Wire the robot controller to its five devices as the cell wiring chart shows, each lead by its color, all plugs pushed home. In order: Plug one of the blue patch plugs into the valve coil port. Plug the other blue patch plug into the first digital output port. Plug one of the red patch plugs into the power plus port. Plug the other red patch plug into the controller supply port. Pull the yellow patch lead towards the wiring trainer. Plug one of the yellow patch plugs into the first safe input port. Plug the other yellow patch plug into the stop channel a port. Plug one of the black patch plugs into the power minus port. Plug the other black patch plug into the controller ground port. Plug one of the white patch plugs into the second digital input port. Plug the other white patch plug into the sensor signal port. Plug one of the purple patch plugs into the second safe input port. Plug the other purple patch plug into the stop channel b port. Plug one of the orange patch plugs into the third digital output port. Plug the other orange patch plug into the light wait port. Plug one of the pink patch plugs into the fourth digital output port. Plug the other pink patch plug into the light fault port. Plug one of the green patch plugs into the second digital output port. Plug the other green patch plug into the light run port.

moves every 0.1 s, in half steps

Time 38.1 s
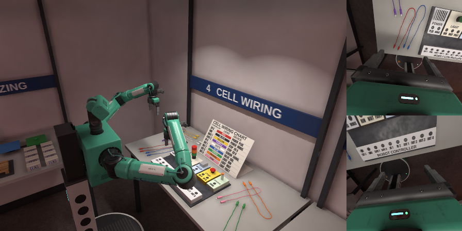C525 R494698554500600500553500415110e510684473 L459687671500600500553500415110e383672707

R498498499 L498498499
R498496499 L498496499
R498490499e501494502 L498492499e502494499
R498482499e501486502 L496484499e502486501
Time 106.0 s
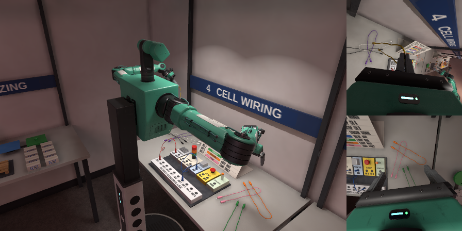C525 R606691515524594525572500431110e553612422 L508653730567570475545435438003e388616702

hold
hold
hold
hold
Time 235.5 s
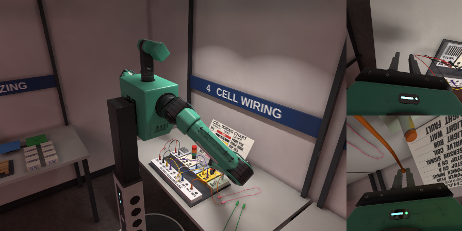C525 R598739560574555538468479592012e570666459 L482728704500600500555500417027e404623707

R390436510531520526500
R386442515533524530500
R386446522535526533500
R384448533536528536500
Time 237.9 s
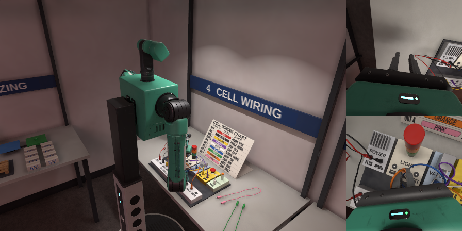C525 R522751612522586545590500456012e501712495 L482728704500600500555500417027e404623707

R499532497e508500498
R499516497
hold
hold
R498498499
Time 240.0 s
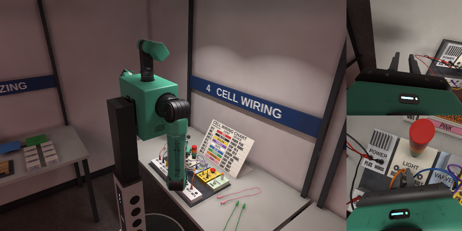C525 R521754615522586545590500456012e501712497 L482728704500600500555500417027e404623707

R505500489
R502500494
hold
hold
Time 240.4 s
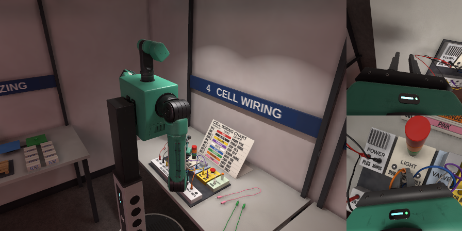C525 R521754613522586545590500456012e502712496 L482728705500600500555500417027e404623707

R502502494
R503508492
R502510494
R501510496
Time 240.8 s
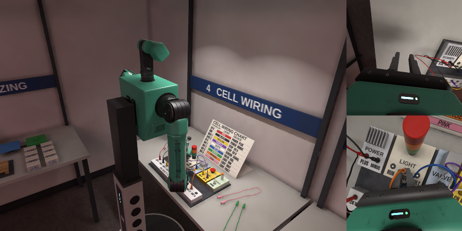C525 R522756613522586545590500456012e502712495 L482728704500600500555500417027e404623707

R499510497
R499510497
hold
hold
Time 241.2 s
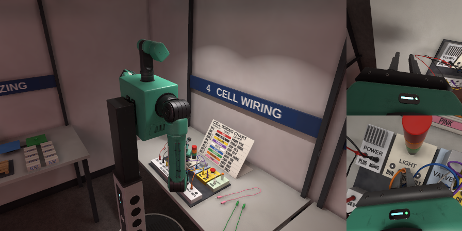C525 R522757613522586546590500456012e502712495 L482728705500600500555500417027e404623707

hold
R499506497
R499512497
R499514497
R499516497
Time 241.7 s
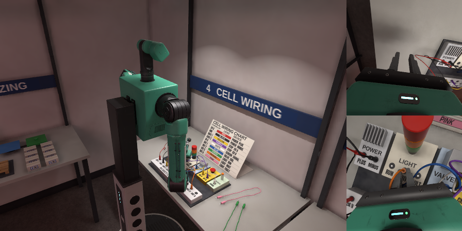C525 R522759613522586546590500456012e502712495 L482728704500600500555500417027e404623707

R499518497
R502520497
R502516497
hold
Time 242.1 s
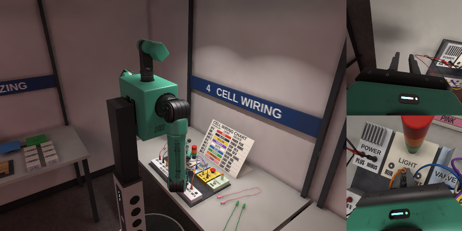C525 R522760613522586546590500456012e502712495 L482728704500600500555500417027e404623707

R502510497
R502506497
hold
R502504497
hold
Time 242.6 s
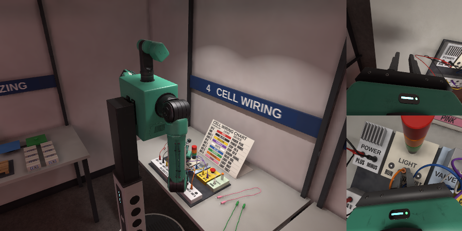C525 R522760613522586546590501456012e502712495 L482728705500600500555500417027e404623707

hold
R499498497500500500500
hold
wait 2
R499498497500500500515
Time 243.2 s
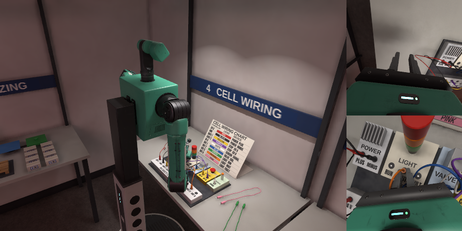C525 R522760613522586546590501456012e502712495 L482728705500600500555500417027e404623707

R499498497500500500508
hold
hold
R498494496
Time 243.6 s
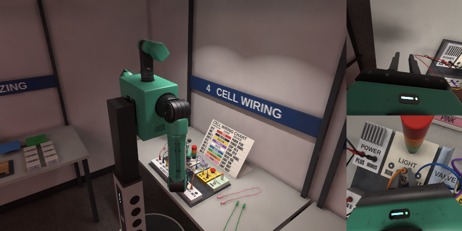C525 R522760613522586546590501456020e502712495 L482728705500600500555500417027e404623707

R493478488498500499500
R490458476498500499507
R485432466
R492414454499502504500
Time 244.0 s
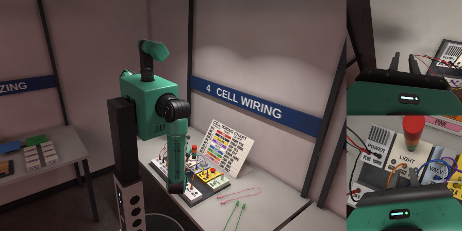C525 R519749607522587545590500456027e500712491 L482728705500600500555500417027e404623707

R515406438497504512500
R542408427493508524500
R562418419488514540500
R572434418481516550500
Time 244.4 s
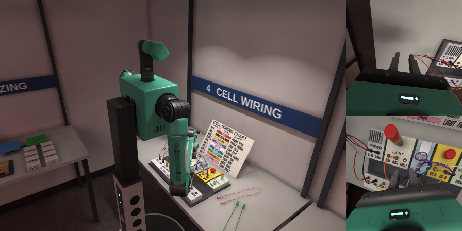C525 R529730591505592538584517449027e505711485 L482728704500600500555500417027e404623707

R579446416476518554500e560500519
R576460416473518554500e587492510
R571472420471518550500e612478491
R569482423469518546500e621464475
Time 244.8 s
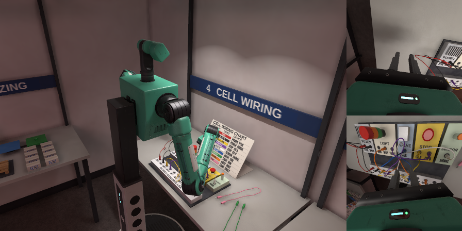C525 R543723576476594523568534435027e522708485 L482728705500600500555500417027e404623707

R570490422464518546500e619454467
R571502420461518546500e615442462
R575516413457518546500e617430456
R578534410453516545500e612422462
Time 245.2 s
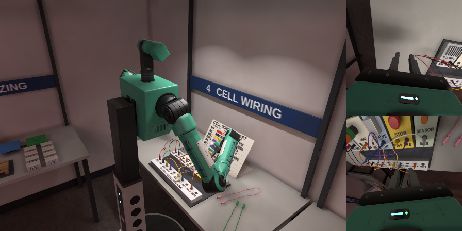C525 R558724559446584503547533418027e547696476 L482728704500600500555500417027e404623707

R577552414452514542500e603422483
R570568422453512538500e590432505
R559584431455508530500e576448530
R549592439462506525500e563462550
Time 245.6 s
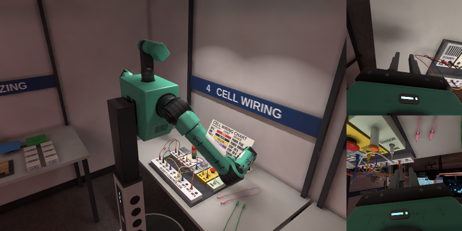C525 R574741540421559480531510405027e566682475 L482728704500600500555500417027e403623707

R535584449469504518500e547474559
R521572459479500510500e534484557
R508564470491500503500e520492545
R500554478e506502531
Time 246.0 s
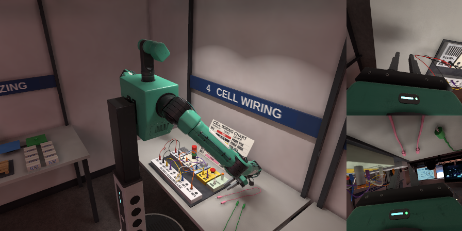C525 R578757532417549475529500404027e574678486 L482728704500600500555500417027e403623707

R493538486e498510518
R491524492
hold
hold
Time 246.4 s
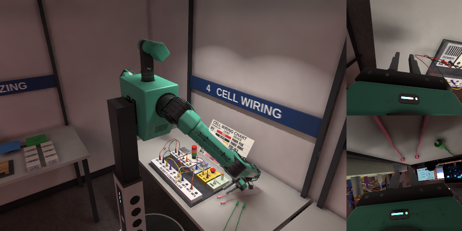C525 R577761531417550475529500404027e573679488 L482728704500600500555500417027e403623707

hold
R481506492500498500500
R466516487
R460526485498498499500
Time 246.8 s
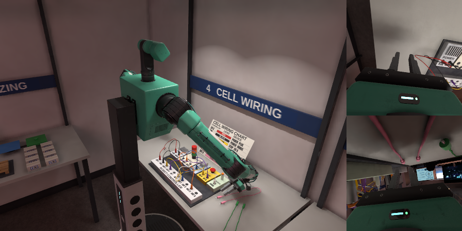C525 R573764530417550474530500405027e572680486 L482728704500600500555500417027e403623707

R466532489501498498500
R480530494501498498500
R491526496
R497518498
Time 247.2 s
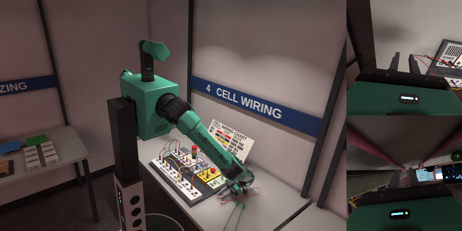C525 R569770529418550473531499405027e569683487 L482728704500600500555500417027e403623707

R498512499500500500473
hold
hold
hold
hold
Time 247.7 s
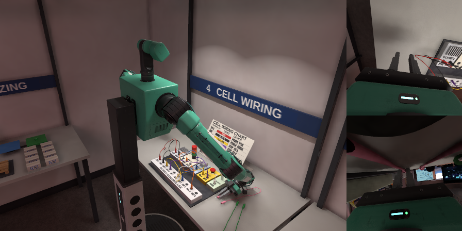C525 R569771529417550473531500405012e569683488 L482728705500600500555500417027e404623707

hold
R499486494
R498462496
R494430498501500498500
